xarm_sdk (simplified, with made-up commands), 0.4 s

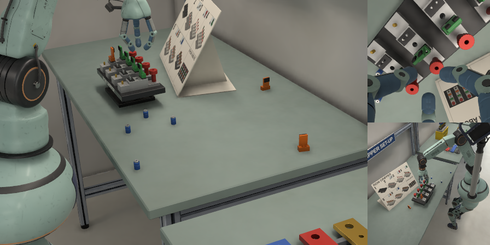R 385 312 174, 0 1 -100, 97 26 0, 32, tips 0 -24 147, 21 12 146, -21 12 146. Base. Camera -128 -1337 724, 33 84 -43, 92 -39 -6
arm.set_servo_cartesian([385.1, 312.2, 174.5, 179.9, -0.4, 104.9])
arm.set_gripper_position(189)
arm.move_thumb(0.0, -24.1, 146.6)
arm.move_index(20.5, 11.5, 146.3)
arm.move_middle(-20.8, 11.6, 146.0)
base.move(0.0, 0.0, 0.0)

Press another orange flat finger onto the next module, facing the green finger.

arm.set_servo_cartesian([427.2, 217.2, 156.6, 179.8, 0.1, 115.3])
arm.move_index(20.5, 11.9, 146.1)
arm.move_middle(-20.7, 11.6, 146.1)
base.move(0.1, 0.1, 0.0)
